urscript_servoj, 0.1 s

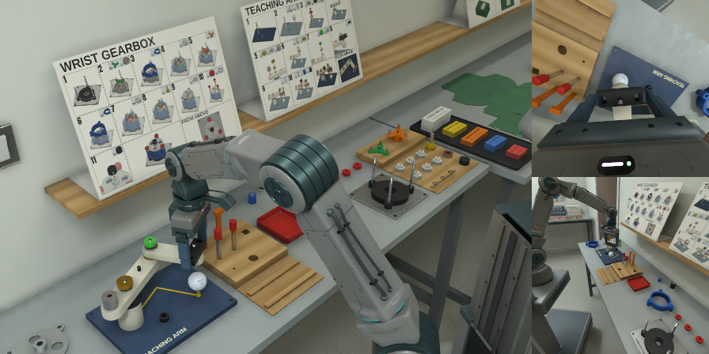R joints 25 27 -37 96 18 63 142, 370 -400 153, 0 0 -100, 49 87 0, 91. Torso joints 430. Base. Camera 473 632 989, -21 -82 -54, -97 25 0
servoj([0.4336, 0.4692, -0.6428, 1.6838, 0.3149, 1.0949, 2.4812])
rq_move(45)
set_torso([0.430])
set_base([0.000, 0.000, 0.0000])

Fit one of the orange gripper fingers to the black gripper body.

servoj([0.4381, 0.4502, -0.6397, 1.6473, 0.2809, 1.1416, 2.4255])
set_base([0.000, 0.000, 0.0003])
